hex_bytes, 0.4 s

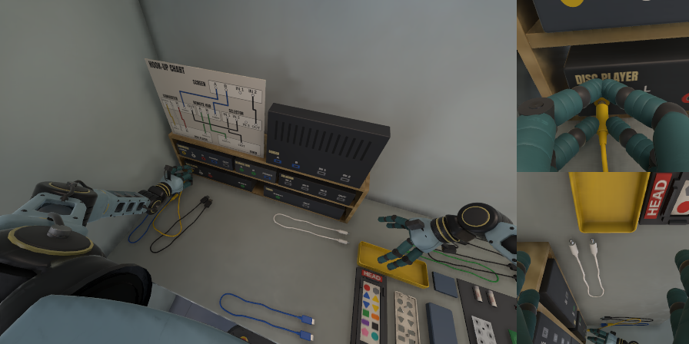R 375 598 255, -47 87 18, -36 0 -93, 112, tips 19 -66 131, 19 66 131, -19 66 131, -19 -66 131. L -295 664 584, 33 31 89, 92 8 -37, 0, tips 19 4 129, 19 -5 131, -19 -10 131, -19 10 131. Base. Head 26 49. Camera 1521, 0 75 66, 100 0 0

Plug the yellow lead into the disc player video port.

80080080080080080000080080080080080080080080080080080080080B7F9803800800800FFF800800800800800800800800800800800800800800800800800
